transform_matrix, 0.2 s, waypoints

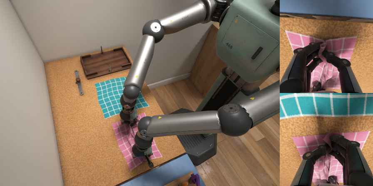R 608 -102 17, -2 0 -100, -100 9 2, 0, tips 0 2 143, 23 17 145, 0 20 146, -23 12 145. L 632 91 18, -2 0 -100, 100 -9 -2, 1, tips 0 -2 141, 23 -16 146, 0 -21 146, -23 -9 145. Base. Camera 806 280 903, -33 -49 -81, -88 47 7
right matrix: -0.087 -0.996 -0.017 0.608 -0.996 0.087 -0.004 -0.102 0.006 0.017 -1.000 0.017; gripper: 0.000; thumb: 0.000 0.002 0.143; index: 0.023 0.017 0.145; middle: 0.000 0.020 0.146; ring: -0.023 0.012 0.145
left matrix: 0.090 0.996 -0.017 0.632 0.996 -0.090 -0.004 0.091 -0.005 -0.017 -1.000 0.018; gripper: 0.001; thumb: 0.000 -0.002 0.141; index: 0.023 -0.016 0.146; middle: 0.000 -0.021 0.146; ring: -0.023 -0.009 0.145
base: 0.000 0.000 0.000

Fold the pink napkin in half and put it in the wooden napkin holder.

right matrix: -0.088 -0.996 -0.014 0.609 -0.996 0.088 -0.004 -0.102 0.005 0.013 -1.000 0.029; thumb: 0.000 0.008 0.139; index: 0.023 0.016 0.145; middle: 0.000 0.013 0.145
left matrix: 0.089 0.996 -0.016 0.634 0.996 -0.089 -0.002 0.090 -0.004 -0.015 -1.000 0.028; gripper: 0.000; thumb: 0.000 -0.005 0.140; index: 0.023 -0.014 0.145; middle: 0.000 -0.018 0.146; ring: -0.023 -0.004 0.144
